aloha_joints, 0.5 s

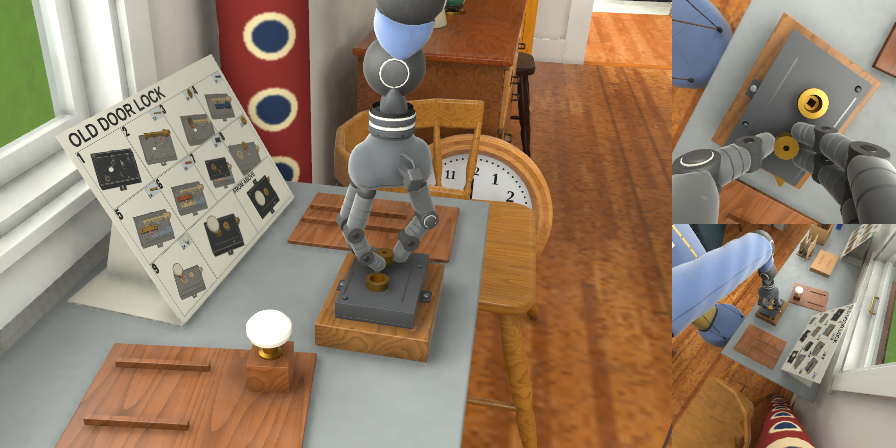R joints 110 35 -110 119 -74 10 160, 655 -127 86, 1 1 -100, 98 22 1, 17, tips 0 -21 176, 15 17 177, -15 20 178. Torso joints 580. Base. Camera 760 706 580, -4 -88 -47, -100 4 0
[1.921, 0.608, -1.921, 2.083, -1.297, 0.170, 2.798, 0.11, 0.000, -0.021, 0.176, 0.015, 0.017, 0.177, -0.015, 0.020, 0.178, 0.580, 0.000, 0.000, 0.000]

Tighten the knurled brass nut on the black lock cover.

[1.918, 0.604, -1.917, 2.081, -1.308, 0.170, 2.867, 0.15, 0.000, -0.023, 0.175, 0.015, 0.021, 0.177, -0.015, 0.024, 0.178, 0.580, 0.000, 0.000, 0.000]
